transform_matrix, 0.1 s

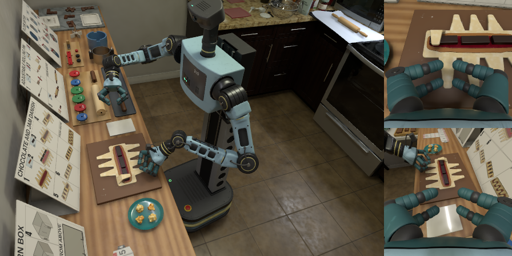R 459 -128 166, 31 81 -50, 93 -36 0, 29, tips 19 -23 109, 19 23 109, -19 23 109, -19 -23 109. L 461 167 28, 77 -13 -63, -17 -98 0, 13, tips 19 14 109, 19 -15 108, -19 -15 108, -19 15 108. Base. Camera 759 940 1076, -42 -59 -69, -86 51 8
right matrix: 0.183 0.934 0.308 0.459 0.469 -0.358 0.807 -0.128 0.864 -0.003 -0.503 0.166; gripper: 0.029; thumb: 0.019 -0.023 0.109; index: 0.019 0.023 0.109; middle: -0.019 0.023 0.109; ring: -0.019 -0.023 0.109
left matrix: 0.620 -0.174 0.765 0.461 -0.112 -0.985 -0.133 0.167 0.777 -0.004 -0.630 0.028; gripper: 0.013; thumb: 0.019 0.014 0.109; index: 0.019 -0.015 0.108; middle: -0.019 -0.015 0.108; ring: -0.019 0.015 0.108
base: 0.000 0.000 0.000

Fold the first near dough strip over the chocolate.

right thumb: 0.019 -0.022 0.109; ring: -0.019 -0.024 0.109
left matrix: 0.620 -0.173 0.765 0.461 -0.112 -0.985 -0.132 0.167 0.776 -0.004 -0.630 0.029; gripper: 0.007; thumb: 0.019 0.010 0.110; index: 0.019 -0.011 0.109; middle: -0.019 -0.017 0.109; ring: -0.019 0.017 0.109
